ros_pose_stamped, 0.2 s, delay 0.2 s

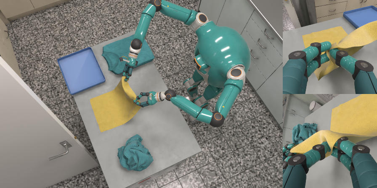R 672 -97 217, 61 57 -55, 9 -74 -67, 0, tips 0 -6 147, 12 4 147, -12 4 147. L 673 76 214, 77 -42 -48, -48 -88 0, 0, tips 0 8 146, 12 -6 148, -12 -6 147. Base. Camera 909 681 1794, -16 -37 -92, -91 42 -1
right_pose: {position: {x: 0.6717, y: -0.0971, z: 0.2167}, orientation: {x: -0.878, y: 0.076, z: -0.315, w: 0.352}}
right_gripper: {position: 0.0000}
right_thumb: {thumb_x: 0.0000, thumb_y: -0.0064, thumb_z: 0.1465}
right_index: {index_x: 0.0115, index_y: 0.0037, index_z: 0.1473}
right_middle: {middle_x: -0.0115, middle_y: 0.0039, middle_z: 0.1475}
left_pose: {position: {x: 0.6728, y: 0.0759, z: 0.2137}, orientation: {x: 0.835, y: -0.212, z: 0.492, w: 0.124}}
left_gripper: {position: 0.0000}
left_thumb: {thumb_x: 0.0000, thumb_y: 0.0077, thumb_z: 0.1462}
left_index: {index_x: 0.0115, index_y: -0.0056, index_z: 0.1475}
left_middle: {middle_x: -0.0115, middle_y: -0.0056, middle_z: 0.1467}
base: {forward: 0.0000, left: 0.0000, turn_left: 0.000}

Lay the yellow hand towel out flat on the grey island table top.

right_pose: {position: {x: 0.6388, y: -0.0966, z: 0.1886}, orientation: {x: -0.884, y: 0.075, z: -0.311, w: 0.342}}
right_thumb: {thumb_x: 0.0000, thumb_y: 0.0126, thumb_z: 0.1358}
right_index: {index_x: 0.0115, index_y: -0.0115, index_z: 0.1397}
right_middle: {middle_x: -0.0115, middle_y: -0.0116, middle_z: 0.1400}
left_pose: {position: {x: 0.6426, y: 0.0774, z: 0.1864}, orientation: {x: 0.833, y: -0.228, z: 0.486, w: 0.131}}
left_gripper: {position: 0.0005}
left_thumb: {thumb_x: 0.0000, thumb_y: -0.0108, thumb_z: 0.1361}
left_index: {index_x: 0.0115, index_y: 0.0096, index_z: 0.1401}
left_middle: {middle_x: -0.0115, middle_y: 0.0077, middle_z: 0.1405}
base: {forward: -0.0001, left: 0.0000, turn_left: 0.000}
